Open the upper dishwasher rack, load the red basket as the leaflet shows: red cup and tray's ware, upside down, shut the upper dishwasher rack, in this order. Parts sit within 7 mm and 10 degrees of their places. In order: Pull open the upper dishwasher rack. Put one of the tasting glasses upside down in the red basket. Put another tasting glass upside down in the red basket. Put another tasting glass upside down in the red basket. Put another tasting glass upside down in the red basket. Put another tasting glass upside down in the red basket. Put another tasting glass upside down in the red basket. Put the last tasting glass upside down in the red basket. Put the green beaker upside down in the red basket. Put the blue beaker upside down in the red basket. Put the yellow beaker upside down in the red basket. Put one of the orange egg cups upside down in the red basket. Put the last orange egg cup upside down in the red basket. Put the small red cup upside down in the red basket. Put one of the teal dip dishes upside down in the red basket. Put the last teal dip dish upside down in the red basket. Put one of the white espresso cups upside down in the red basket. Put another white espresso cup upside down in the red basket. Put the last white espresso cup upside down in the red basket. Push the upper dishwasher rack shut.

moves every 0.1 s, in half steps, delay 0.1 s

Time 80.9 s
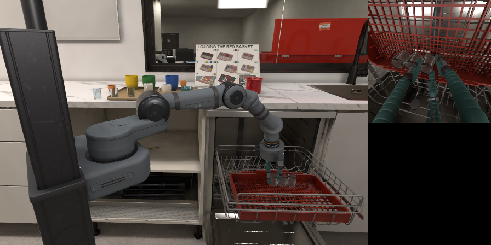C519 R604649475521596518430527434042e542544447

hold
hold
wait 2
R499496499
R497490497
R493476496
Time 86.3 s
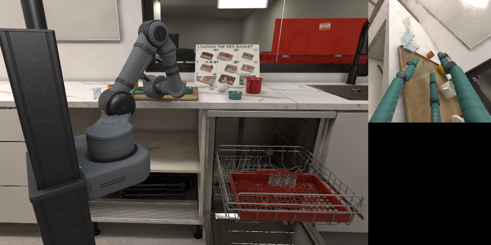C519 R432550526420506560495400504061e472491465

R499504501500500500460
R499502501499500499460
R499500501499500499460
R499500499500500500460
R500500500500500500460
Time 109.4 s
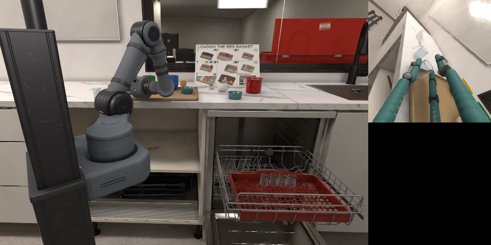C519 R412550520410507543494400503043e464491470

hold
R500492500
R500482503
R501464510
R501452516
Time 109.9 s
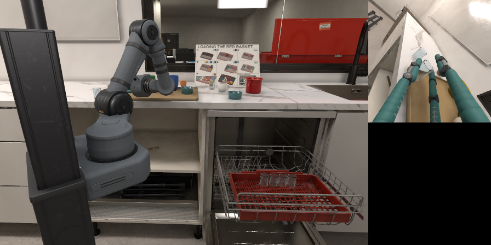C519 R413547521410507543494400503043e463490469

R500456514
R498468513
R500484508
hold
hold
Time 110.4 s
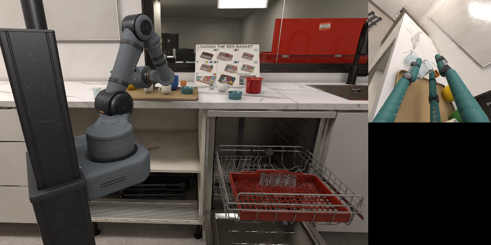C519 R412539524410507543493400503043e458486465

hold
hold
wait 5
R499498501499500493500
R498498504496498484500
R496498507494498467500
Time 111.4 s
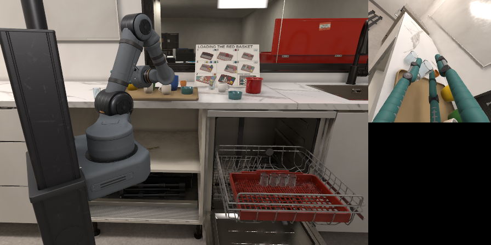C519 R413539525410511543490401504043e457486464

R497498511493498455500
R498498510489496445500
R504500510487494437500
R511504512488492435500
R515510510486492436500
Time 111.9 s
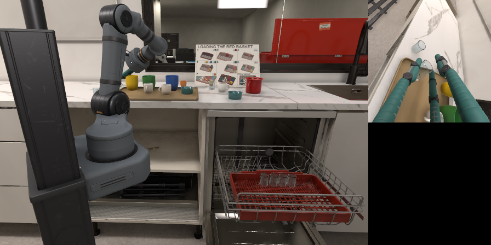C519 R413539527425556535444418511043e443480453

R518516508485490437500
R522522506483488436500
R525530506482486437500
R525536506479484440500
R524544505477484444500
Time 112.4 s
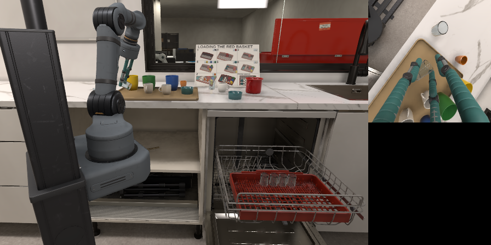C519 R419544529469594516406467510043e435482458

R521550505479486451500
R517550503484490463500
R511546503489492474500
R506536500493496487500
R501526499
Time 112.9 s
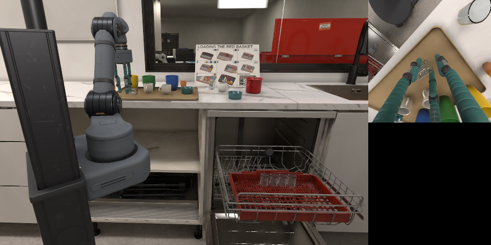C519 R423556531503600500400503503043e427488471

R501514499
R500506497500500500514
R499504499500500500512e492502497
hold
hold
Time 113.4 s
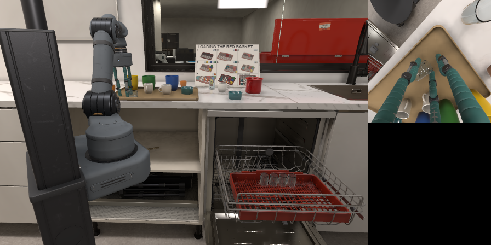C519 R423559531504600500400504503050e425488472

hold
hold
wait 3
R500496500
R500490500
R503482500500498506500
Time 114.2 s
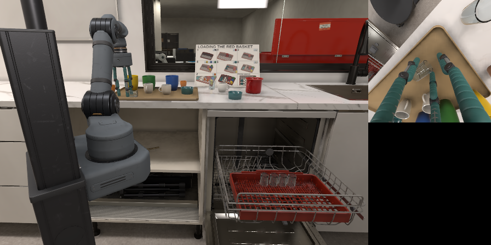C519 R423559531504600500400504503055e425488472

R506474500500498514500
R511472500501500527500
R516472502502502540503
R524476502502502548500
R531476504503500555507
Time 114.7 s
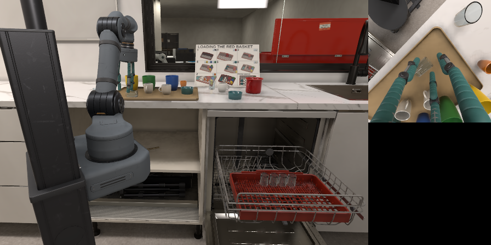C519 R425553531485599500401485502055e434487472

R538476505503500558500
R545474504501500559507
R548476501501500559500
R550478500501500557500
R545482496502500551500
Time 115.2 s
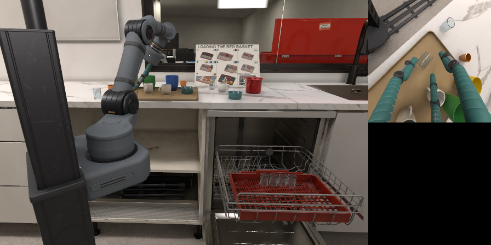C519 R436546532438578501422438502069e460490476

R540486495502500542500
R528490495501502530500
R517496495499500520500
R506498497
R503500500500500503500
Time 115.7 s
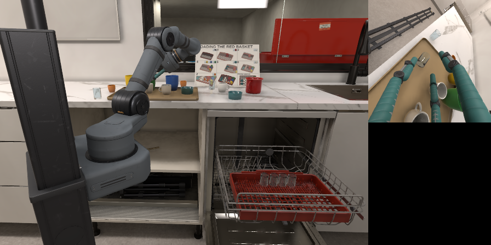C519 R445542530415552502448415501069e478496479

hold
hold
R496506498
R489514500499500499495
R480526499
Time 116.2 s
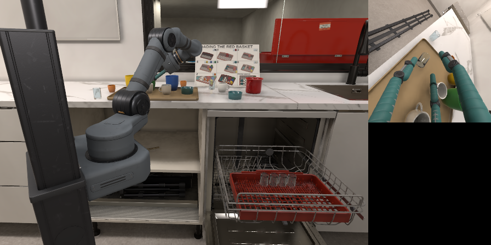C519 R445543530414551502449414501069e478496479

R473536498500500500491
R469542499
R467542501
R470536501500500497500
R477528499e476504504
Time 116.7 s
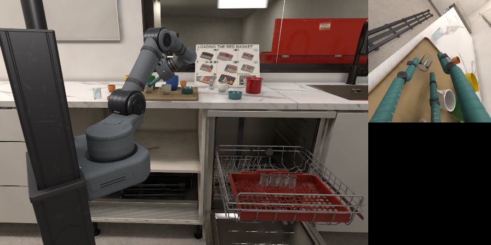C519 R438552530414551502449414501060e473496480

R489518500
R494510500499500499460
R497504500500500500460
R497502500500500500460
R497500500500500500460
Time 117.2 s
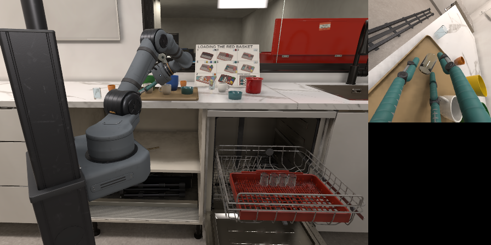C519 R435557530414551502449414502056e470497481

R500500500500500500460
R500500500500500500460
R500500500500500500460
R500500500500500500460
hold
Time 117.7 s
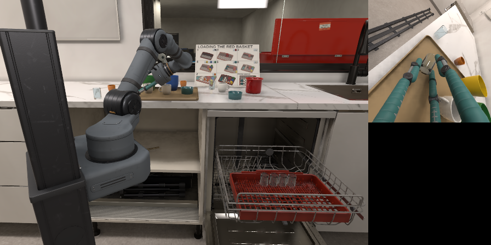C519 R434557530414552502448414502042e470497481

hold
R503492500
R504480499
R510464499
R516454499
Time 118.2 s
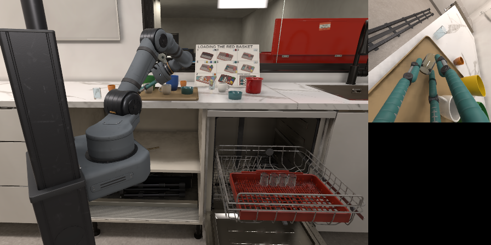C519 R435555530414552502448414502042e470496480

R517456500
R511468500
R506484500
hold
hold
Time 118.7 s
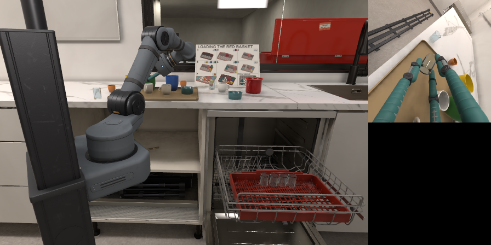C519 R438546530415552502448415502042e472495478

hold
hold
hold
R503494489492506497500
R509488472482516495500
R520484451468528492500
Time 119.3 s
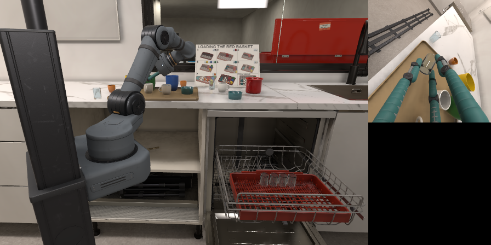C519 R439545528415553503447415507042e472494477

R531482434454540489500
R546490421441550484500
R560500412433560484500
R573512417432566487500
R583524424435570490500
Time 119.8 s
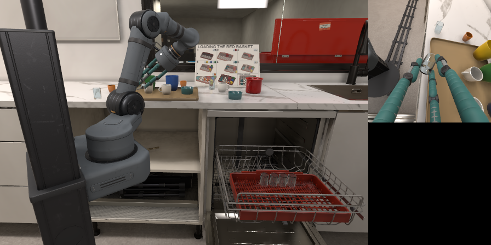C519 R451543509426566512458440568042e466484459

R590534429437572491500
R594542433439576491500e502498479
R598548437445580492500
R599554442448582492500
R605558445451584494500
